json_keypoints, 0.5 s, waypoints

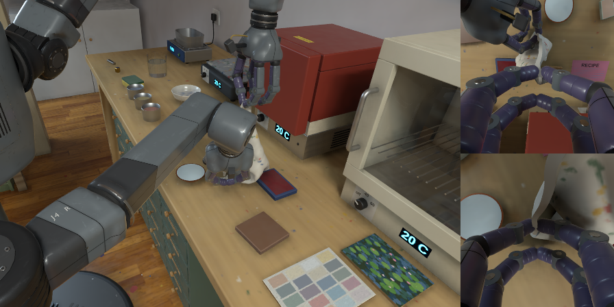R 522 299 36, -17 50 -85, 93 37 3, 0, tips 22 -10 174, 22 8 172, -22 6 172, -22 -7 172. L 562 369 229, -4 -4 -100, -71 70 0, 0, tips 21 12 174, 22 -7 172, -22 -7 171, -22 6 171. Camera 694 -369 568, -20 81 -56, 96 27 5
{"right": {"points": [542.3, 238.9, 138.0, 512.6, 295.8, 36.1, 531.2, 303.1, 36.7], "thumb": [22.0, -10.2, 173.5], "index": [22.1, 7.9, 172.4], "middle": [-22.1, 6.1, 172.3], "ring": [-22.1, -6.5, 172.2]}, "left": {"points": [566.8, 373.1, 348.9, 554.9, 375.8, 229.1, 569.2, 361.8, 229.1], "thumb": [20.6, 12.0, 173.7], "index": [22.1, -6.9, 171.8], "middle": [-22.1, -6.6, 171.4], "ring": [-22.1, 6.0, 171.5]}}

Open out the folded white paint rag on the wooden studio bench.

{"right": {"points": [504.1, 229.0, 197.9, 480.4, 275.9, 89.6, 500.2, 277.8, 87.9], "thumb": [22.0, 12.5, 161.3], "index": [22.1, -23.8, 153.3], "middle": [-22.1, -24.5, 154.0], "ring": [-22.1, 24.7, 153.0]}, "left": {"points": [565.2, 376.6, 354.4, 553.4, 379.3, 234.5, 567.6, 365.3, 234.5], "thumb": [22.1, -11.5, 161.1], "index": [22.1, 23.4, 153.3], "middle": [-22.1, 22.4, 154.2], "ring": [-22.1, -22.9, 154.3]}}
